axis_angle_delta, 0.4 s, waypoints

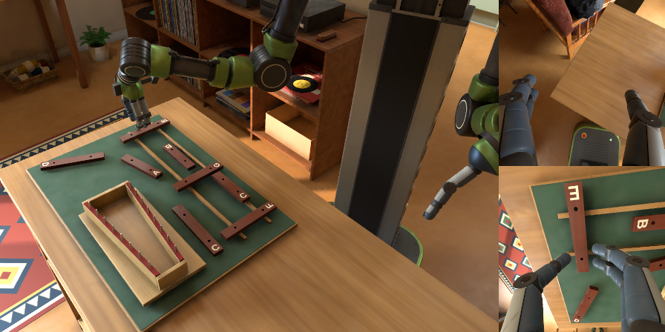R 367 -618 72, -1 -2 -100, 34 94 -2, 31, tips 0 -25 145, 12 23 147, -12 23 147. L 491 260 237, 59 6 -81, 10 -100 0, 126, tips 0 75 145, 12 -74 147, -12 -74 147. Base. Camera 1075 168 752, -66 -38 -65, -50 86 0

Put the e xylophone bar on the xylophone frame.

right position: -0.5 0.1 -1.1; rotation: 0.06 0.12 0.99 0.5; gripper: 3.2; thumb: 0.0 0.0 0.0; index: 0.0 0.0 0.0; middle: 0.0 0.0 0.0
left position: 0.0 0.0 0.0
base: 0.0 0.0 0.0
